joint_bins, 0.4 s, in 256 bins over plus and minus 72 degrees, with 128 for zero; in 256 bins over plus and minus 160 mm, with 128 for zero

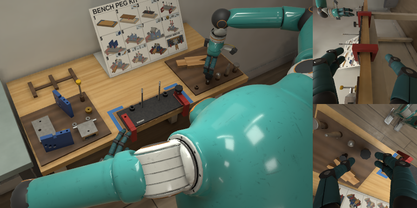R joints 74 74 -64 108 86 -83 -73, 451 -286 99, -1 -1 -100, -56 83 0, 46, tips 0 -33 146, 12 31 147, -12 31 147. L joints 48 65 -101 96 -121 -57 170, 373 164 -11, 52 -85 -1, 1 2 -100, 98, tips 0 58 146, 12 -57 147, -12 -57 147. Torso joints 461. Base. Camera -203 425 934, 54 -37 -75, -53 -85 3

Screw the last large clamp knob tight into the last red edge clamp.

123 126 126 127 123 133 129 94 128 128 128 128 128 128 128 128 128 130 122 130 127 132 133 127 198 128 128 128 128 128 128 128 128 128 128 128 128 128
